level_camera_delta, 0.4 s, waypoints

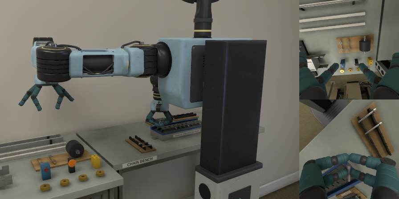R 46 407 1249, 0 100 2, -99 -1 10, 0, tips 19 -7 108, 19 7 108, -19 8 109, -19 -9 109. L -384 262 1068, 0 100 0, 90 0 43, 112, tips 19 92 115, 19 -92 115, -19 -32 131, -19 31 132. Base. Camera 483, 0 22 98, 100 -1 0

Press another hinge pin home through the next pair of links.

R569512526498445499500t500501500i500499499m500497498r500503498 L500500500t500500500i500500500m500500500r500500500
